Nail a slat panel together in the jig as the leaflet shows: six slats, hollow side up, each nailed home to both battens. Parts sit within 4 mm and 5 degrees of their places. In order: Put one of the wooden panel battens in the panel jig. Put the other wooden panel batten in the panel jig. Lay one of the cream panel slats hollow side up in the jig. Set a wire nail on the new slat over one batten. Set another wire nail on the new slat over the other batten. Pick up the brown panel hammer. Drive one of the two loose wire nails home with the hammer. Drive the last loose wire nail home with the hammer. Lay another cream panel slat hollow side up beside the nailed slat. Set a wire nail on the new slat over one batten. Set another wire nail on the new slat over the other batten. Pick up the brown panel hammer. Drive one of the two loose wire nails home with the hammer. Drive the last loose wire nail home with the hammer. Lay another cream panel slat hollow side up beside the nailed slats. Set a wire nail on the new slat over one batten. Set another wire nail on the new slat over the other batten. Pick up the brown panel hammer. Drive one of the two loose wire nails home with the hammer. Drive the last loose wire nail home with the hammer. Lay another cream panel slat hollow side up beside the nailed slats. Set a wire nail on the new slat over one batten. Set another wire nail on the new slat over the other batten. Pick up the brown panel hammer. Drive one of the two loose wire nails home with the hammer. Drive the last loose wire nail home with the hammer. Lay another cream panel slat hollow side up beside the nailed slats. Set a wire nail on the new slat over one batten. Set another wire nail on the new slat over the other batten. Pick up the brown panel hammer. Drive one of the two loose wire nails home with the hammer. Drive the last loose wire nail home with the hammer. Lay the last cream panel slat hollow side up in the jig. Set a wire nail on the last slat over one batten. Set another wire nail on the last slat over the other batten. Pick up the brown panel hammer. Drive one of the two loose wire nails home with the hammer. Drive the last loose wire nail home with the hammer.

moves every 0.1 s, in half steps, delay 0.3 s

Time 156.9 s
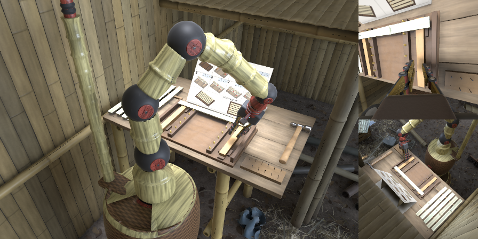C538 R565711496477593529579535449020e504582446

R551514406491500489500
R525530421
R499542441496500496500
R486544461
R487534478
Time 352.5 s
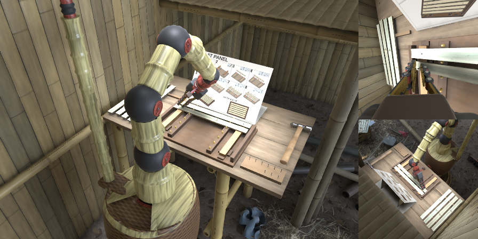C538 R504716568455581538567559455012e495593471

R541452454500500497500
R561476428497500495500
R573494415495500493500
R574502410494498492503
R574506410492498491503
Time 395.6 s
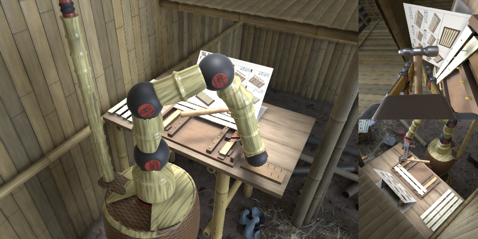C538 R561699515485498599503600503023e526604440

R490632515468500493500
R499546507497500500500
R503362484533500505500
R496448489504500501500
R487628512468498493500
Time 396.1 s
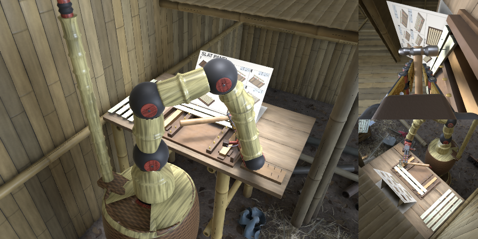C538 R560708517485503599504600498024e530608441

R496544507497500500500e520532507
R503362484533500505500
R496446489504500501500
R487626512468500493500
R496544507497500500500
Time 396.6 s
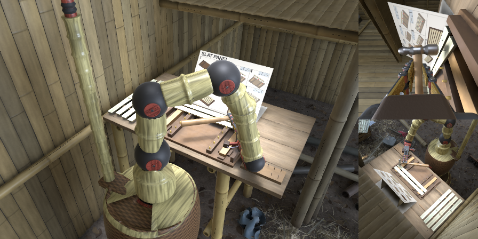C538 R562700516486496599502600505023e530610442

R503364484533500505500
R498450490506500502500
R489628512468498493500
R496544507497500500500
R503362484533500505500
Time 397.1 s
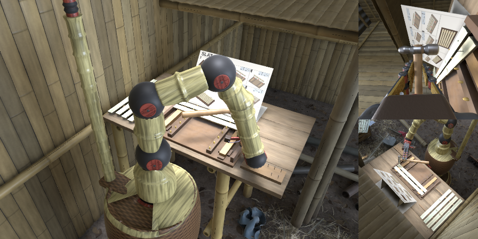C538 R562691514486491599502600509023e526605440

R495448490504500501500
R487630512468498493500
R498548506496500502500
R503364484532500507500
R497448492503500500500
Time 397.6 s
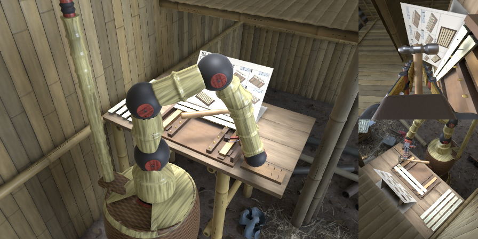C538 R560700515485499599503600501023e525603440

R487630512470500492500
R498546506497500500500
R503364484532500507500
R497450492503500500500
R487630512470498492500
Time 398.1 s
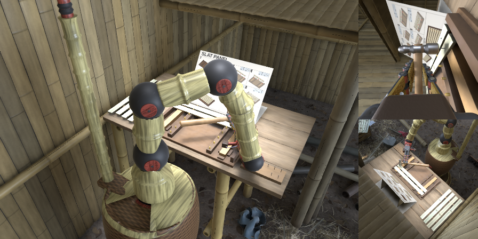C538 R559709516485502599504600498024e530609441

R498546506497500500500
R503364484532500507500
R497450492503500500500
R487628512468498493500
R498546506497500500500
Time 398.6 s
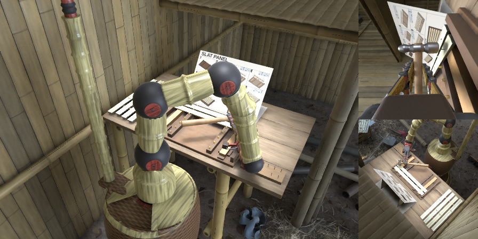C538 R560707516485499599503600502023e531611442

R503364484533500505500
R497450492503500500500
R488628514467498492500
R498546506497500500500
R504342480537500506500
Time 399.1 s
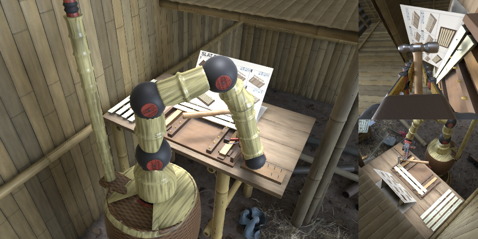C538 R561692514486491599501600509023e527605440

R495314472536500505500
R488412484
hold
hold
hold
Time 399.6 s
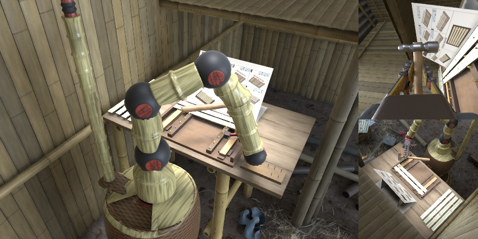C538 R559684512486485598501599515023e522601439

R494492498501500499500
hold
hold
hold
hold
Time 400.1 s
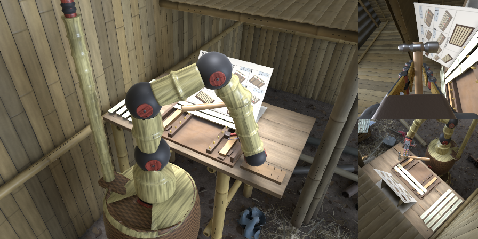C538 R560684513485483597500599517023e523602439

hold
R493492499
R487512502493500499500
R490626518467500495500
R495708527450500493500
R499552507490500499500
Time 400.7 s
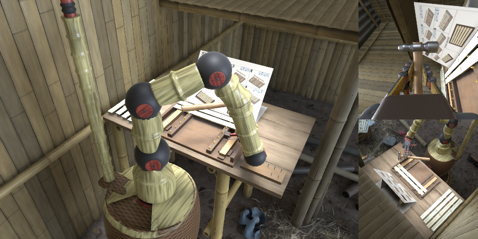C538 R560684513485483597500599517023e523602439

R499358480530502502500
R494448489503502500500
R488630514468498493500
R501548508496498502500
R505364486533500505500
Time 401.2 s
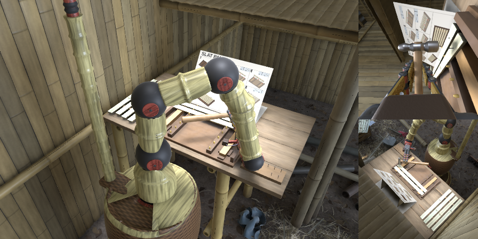C538 R560695515486493599501600507023e525604440

R495448490506500500500
R485628511470500492500
R498544506496500502500
R503362484533500505500
R495448490506498500500
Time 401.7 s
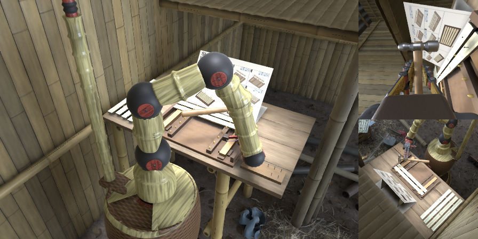C538 R558695514485497599503600504022e524603440

R487628512468498493500
R496544507496500502500e520530507
R503362484533500505500e452466485
R495450488506500500500e478478494
R488630511468500493500
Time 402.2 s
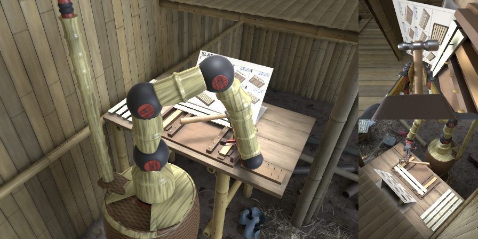C538 R557707515485504599504600497022e529608441

R496546507496500502500
R502362486533500505500
R498446490504500498500
R487626512470498492500
R498544506497500500500
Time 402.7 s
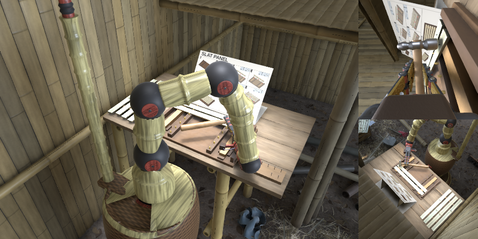C538 R557710516485503599504600497023e530610441

R503362484533500505500
R496450489503500500500
R487628512468498493500
R496542507496500502500
R503338481537500506500
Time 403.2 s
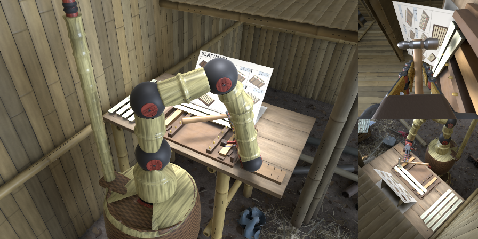C538 R558702515486496599502600504022e525605440

R498310472534500504500
R486410482518498497500
hold
hold
hold
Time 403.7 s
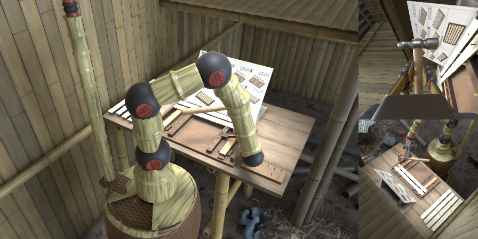C538 R558689513486489598500599511022e521600439

R497492497501500499500
hold
hold
hold
R508496499496496496500
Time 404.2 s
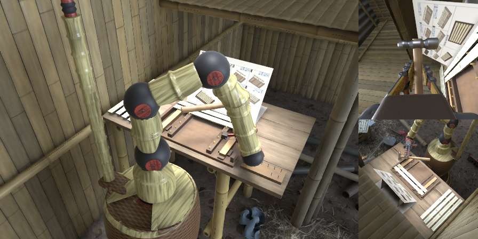C538 R557684513485484598500599516022e522601439

R521500497490494494500
R538502496481490488500
R549506496475486486500
R555506495471484485500
R558506495471484485500
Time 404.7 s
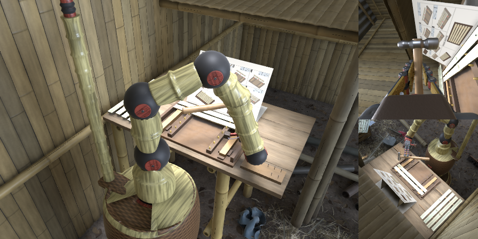C538 R559685512482488598501599512022e522601439

R556506494471484485500
R556506494471486485500
R556506496472486483500
R556506496472484483500
R558508495471484485500
